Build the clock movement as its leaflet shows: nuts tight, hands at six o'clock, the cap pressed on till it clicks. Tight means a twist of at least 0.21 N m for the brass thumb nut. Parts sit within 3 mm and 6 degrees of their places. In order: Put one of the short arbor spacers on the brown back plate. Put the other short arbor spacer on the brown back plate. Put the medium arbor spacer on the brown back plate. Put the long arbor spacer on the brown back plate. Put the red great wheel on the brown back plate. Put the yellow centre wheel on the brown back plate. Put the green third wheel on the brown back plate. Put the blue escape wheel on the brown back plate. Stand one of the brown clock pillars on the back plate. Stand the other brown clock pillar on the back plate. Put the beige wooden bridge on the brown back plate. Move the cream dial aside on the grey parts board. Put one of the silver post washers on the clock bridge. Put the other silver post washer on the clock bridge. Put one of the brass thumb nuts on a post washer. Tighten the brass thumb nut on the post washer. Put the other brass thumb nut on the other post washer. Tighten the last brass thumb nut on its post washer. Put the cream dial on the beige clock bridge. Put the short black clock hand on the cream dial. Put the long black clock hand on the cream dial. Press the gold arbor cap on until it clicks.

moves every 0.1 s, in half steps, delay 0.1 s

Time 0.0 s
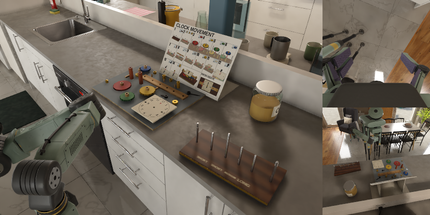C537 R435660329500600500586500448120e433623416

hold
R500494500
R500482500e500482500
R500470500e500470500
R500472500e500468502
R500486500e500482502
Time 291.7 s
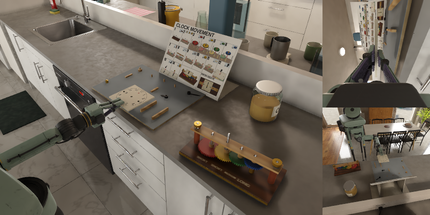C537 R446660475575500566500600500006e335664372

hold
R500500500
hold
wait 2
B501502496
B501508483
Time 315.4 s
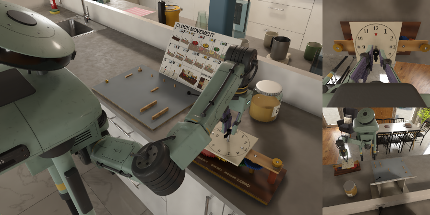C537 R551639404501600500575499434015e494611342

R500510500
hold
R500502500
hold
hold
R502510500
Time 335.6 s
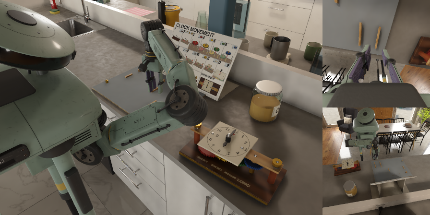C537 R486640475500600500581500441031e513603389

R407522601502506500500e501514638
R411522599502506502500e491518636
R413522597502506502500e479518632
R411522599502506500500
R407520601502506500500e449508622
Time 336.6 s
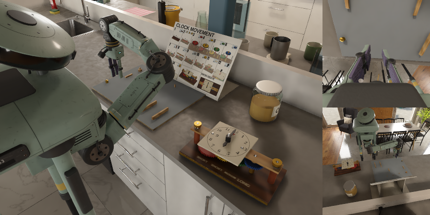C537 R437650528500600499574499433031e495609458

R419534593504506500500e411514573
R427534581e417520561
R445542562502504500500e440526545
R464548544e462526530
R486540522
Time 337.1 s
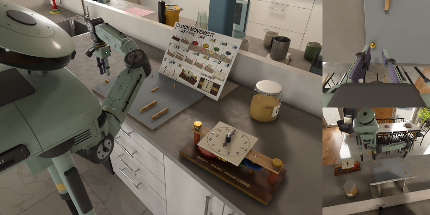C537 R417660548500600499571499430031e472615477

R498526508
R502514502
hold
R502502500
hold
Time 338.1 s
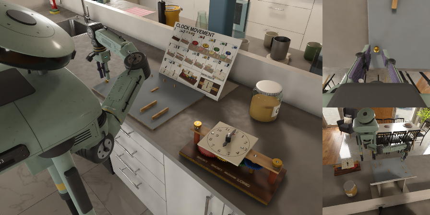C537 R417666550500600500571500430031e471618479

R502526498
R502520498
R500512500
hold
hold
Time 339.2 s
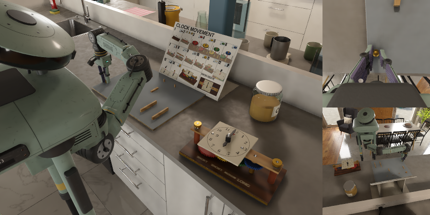C537 R417672550500600500571500430015e472621479

hold
hold
hold
hold
R500482500
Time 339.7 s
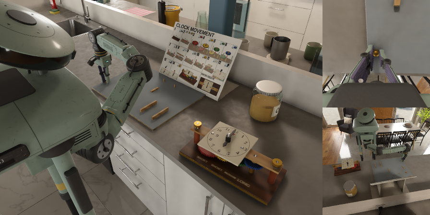C537 R417672550500600500571500430014e472621479

R504462494e500476490
R526444468e528464472
R555440442e560462451
R577442421500500502500e585466431
R587450411e591472419
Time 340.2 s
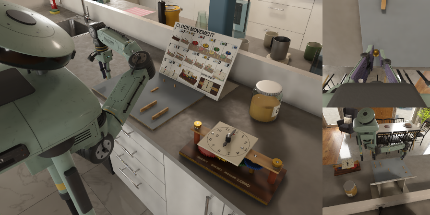C537 R422661543500600501571500430013e478615474

R589462409498498500500e587480415
R591470409e581486411
R591478407e577494407
R591482405e571500401
R589482401e565504397
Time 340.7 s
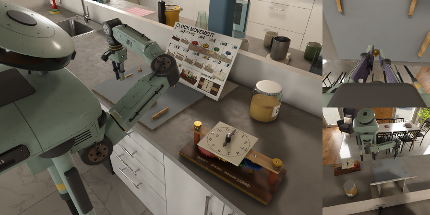C537 R446652520500600501572501430013e501610450

R587480399496498500500e557508393
R587476399e549510390
R591476399e543516386
R593480399498500500500e537522382
R593486399e523512370
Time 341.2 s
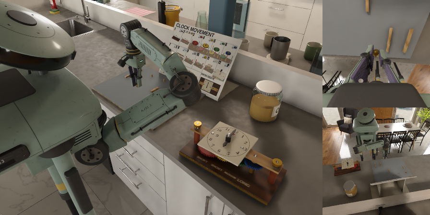C537 R469646493500600501573501431013e516612421

R593486401498498500500e507502368
R595482401e493494366
R597480401e483494370
R593480403e469486378
R591478403498498498500e459484386
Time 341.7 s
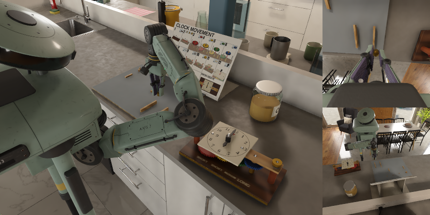C537 R494641467499600501573501432013e518614386

R589478401e455486396
R587478405e457492410
R589478403e453490420
R587480401498498500500e445482427
R587482395e449490434
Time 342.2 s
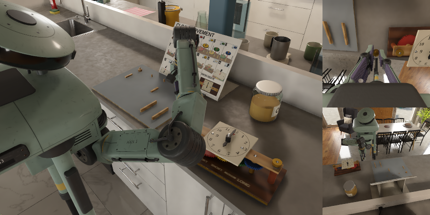C537 R517636441500600501574501433013e506611359

R587482395e460498448
R589484401e472504462
R585490407500498498500e478504472
R575498417e482502480
R561514437e484500484
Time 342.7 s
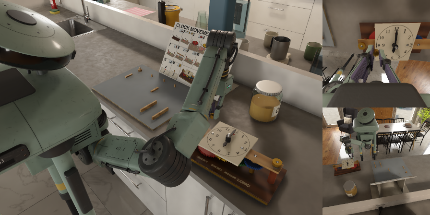C537 R540631414499600501575501434013e497610346

R546528456e488500488
R526530480e492500492
R510524494e492496494
R502514502
R500506502
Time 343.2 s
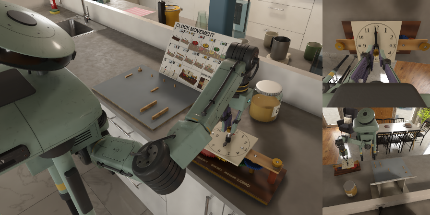C537 R550637404500600500575500434013e494610343

R502504502
hold
hold
R500500500
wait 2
R500504500
R500506498
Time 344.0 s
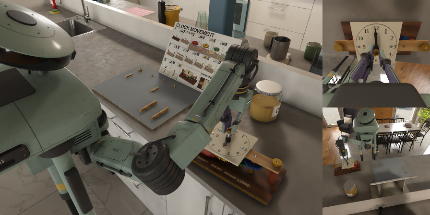C537 R551638404500600500575500434013e494611343

R500508500
R500510500
R500510502
R502508500
hold
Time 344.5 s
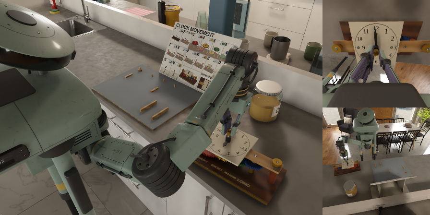C537 R551640404500600500575500434013e494612342

hold
hold
R500504502
R500506500
R500510500
R502510500
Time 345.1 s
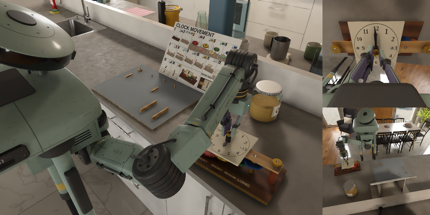C537 R551641404500600500575500434013e494612342

R502510500
R500514500
R500514502
hold
R502500502
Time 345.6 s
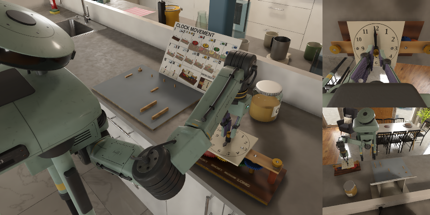C537 R551642404500600500575500434013e494613342

hold
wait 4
R502498502500500500500
R502498502500500500514
hold
hold
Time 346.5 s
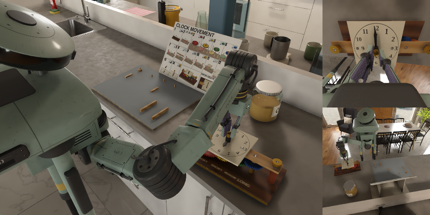C537 R551642404500600500575500434014e494613342

hold
hold
hold
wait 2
R500482500
R496466496500500500533
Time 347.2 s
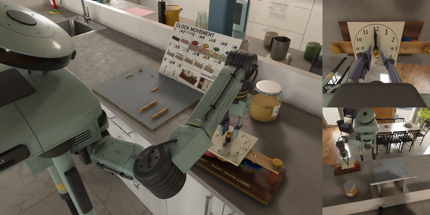C537 R551642405500600500575500434028e494613342

R478460482
R458466464e462486474
R442478449e446494458
R436488445e442504451
R442494451e450508458
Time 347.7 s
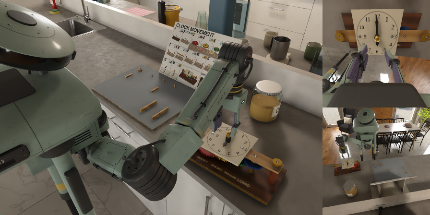C537 R543633398500600500575500434051e487610337

R452494460e458508468
R468496472
R480498482
hold
hold
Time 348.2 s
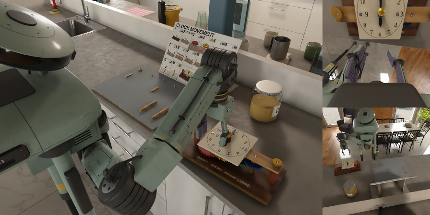C537 R532632388500600500575500434061e477612329

hold
hold
hold
hold
hold
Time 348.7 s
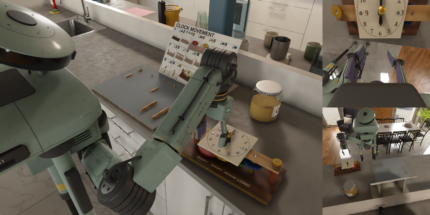C537 R532632388500600500575500434061e477612329

hold
hold
hold
hold
hold
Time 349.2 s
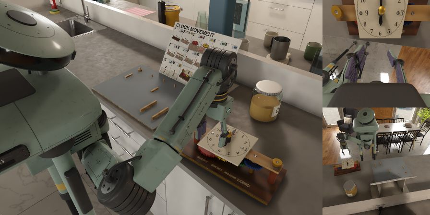C537 R532632388500600500575500434061e477612329

done
